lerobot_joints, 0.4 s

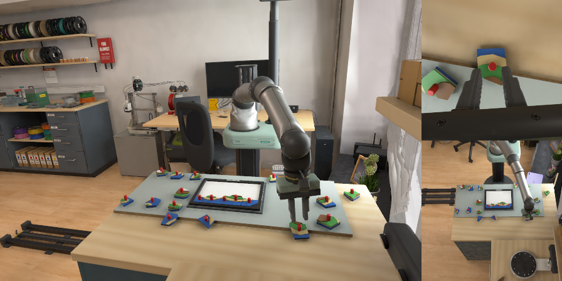R joints -18 71 0 41 5 67 3, 724 238 71, -1 8 -100, 22 -97 -8, 24. Torso joints 593. Base. Camera 1441 170 544, -92 -24 -31, -23 97 -6
{"j1.pos": -17.9, "j2.pos": 70.6, "j3.pos": -0.3, "j4.pos": 41.3, "j5.pos": 5.3, "j6.pos": 67.0, "j7.pos": 2.9, "grip.pos": 22, "t1.pos": 593.0, "forward.pos": 0.0, "left.pos": 0.0, "turn_left.pos": 0.0}

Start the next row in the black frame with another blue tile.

{"j1.pos": -17.7, "j2.pos": 73.6, "j3.pos": -0.1, "j4.pos": 39.2, "j5.pos": 5.5, "j6.pos": 66.6, "j7.pos": 2.7, "grip.pos": 22, "t1.pos": 593.0, "forward.pos": 0.0, "left.pos": -0.1, "turn_left.pos": 0.0}
